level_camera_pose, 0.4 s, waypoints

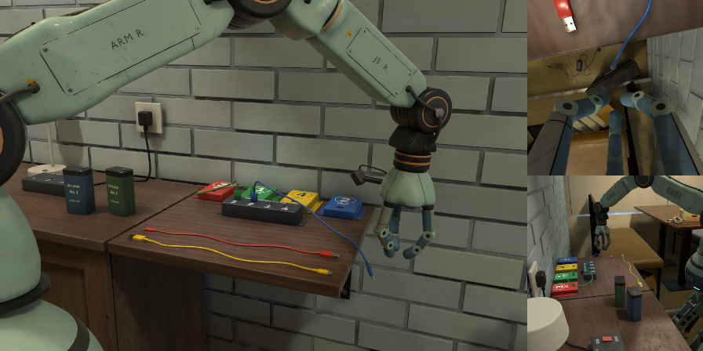R 245 336 755, -5 100 2, 87 3 48, 19, tips 0 -17 147, 15 9 147, -15 9 147. Base. Camera 1159, 0 26 97, 100 -1 0
R561584439495600502587503548019t500500500i500500500m500500500 B500500500

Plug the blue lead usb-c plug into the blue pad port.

R560583440492600496558507581016t500501500i499500500m501499500
